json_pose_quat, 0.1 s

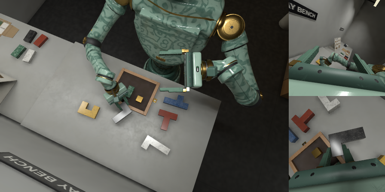R 489 -76 949, 25 45 -86, 87 -49 0, 34. L 398 68 1312, 40 -92 -7, -88 -40 25, 110. Base. Camera 649 105 1823, -28 -11 -96, -40 92 1
{"right": {"position": [0.489, -0.076, 0.949], "rotation": [0.135, -0.831, -0.488, -0.228], "gripper": 0.034}, "left": {"position": [0.398, 0.068, 1.312], "rotation": [0.442, 0.657, -0.322, 0.519], "gripper": 0.110}, "base": [0.000, 0.000, 0.000]}

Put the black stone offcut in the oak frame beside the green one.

{"right": {"position": [0.478, -0.082, 0.950], "rotation": [0.154, -0.788, -0.556, -0.216], "gripper": 0.000}}
